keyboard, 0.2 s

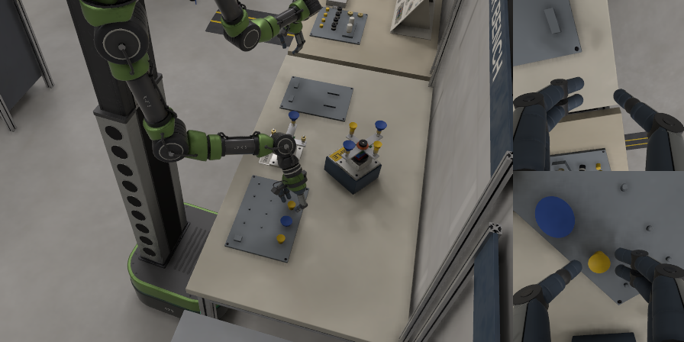R 128 1332 991, -1 100 0, -62 -1 79, 40, tips 0 -29 145, 12 28 147, -12 28 147. L 151 1253 1748, -1 100 0, -84 -1 55, 36, tips 0 27 145, 12 -26 147, -12 -26 146. Base. Camera 1374, 1 76 65, 100 -1 0

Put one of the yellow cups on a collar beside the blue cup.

R> f4 w1 L> x1
